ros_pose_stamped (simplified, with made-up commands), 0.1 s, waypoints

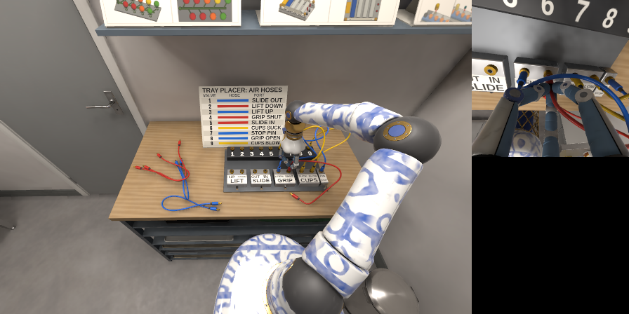R 514 -84 95, -13 -12 -98, -33 -93 16, 4, tips 0 -9 146, 9 6 148, -7 6 147. Base. Head 0 50. Camera 17 151 734, 64 0 -77, 0 -100 0
pose: {position: {x: 0.5137, y: -0.0841, z: 0.0952}, orientation: {x: 0.981, y: -0.174, z: -0.052, w: 0.072}}
gripper: {position: 0.0038}
thumb: {thumb_x: 0.0000, thumb_y: -0.0092, thumb_z: 0.1458}
index: {index_x: 0.0091, index_y: 0.0063, index_z: 0.1478}
middle: {middle_x: -0.0071, middle_y: 0.0063, middle_z: 0.1471}
base: {forward: 0.0000, left: 0.0000, turn_left: 0.000}
head: {pan: 0.000, tilt: 0.873}

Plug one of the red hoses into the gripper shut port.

pose: {position: {x: 0.5148, y: -0.0840, z: 0.0843}, orientation: {x: 0.981, y: -0.174, z: -0.052, w: 0.073}}
gripper: {position: 0.0000}
thumb: {thumb_x: 0.0000, thumb_y: -0.0022, thumb_z: 0.1423}
index: {index_x: 0.0054, index_y: -0.0025, index_z: 0.1445}
middle: {middle_x: -0.0054, middle_y: 0.0048, middle_z: 0.1463}
base: {forward: 0.0003, left: -0.0001, turn_left: 0.000}
head: {pan: -0.003, tilt: 0.871}
